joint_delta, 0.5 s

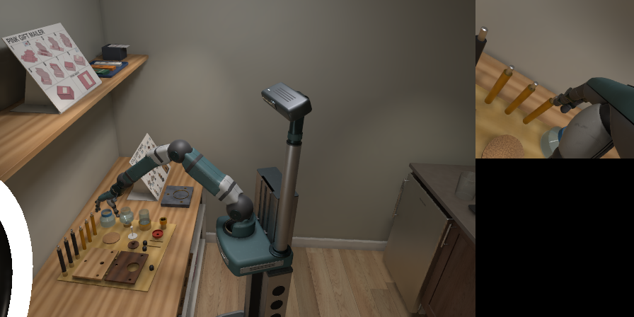R joints 36 46 86 10 0, 614 -389 181, 1 -1 -100, 80 -59 2, 96, tips 15 -11 123, 24 105 124, 6 106 125. Torso joints 706. Base. Camera 454 1134 1252, -28 -84 -47, -96 29 4

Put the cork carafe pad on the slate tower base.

R503518485492499500t500500500i500500500m500500500
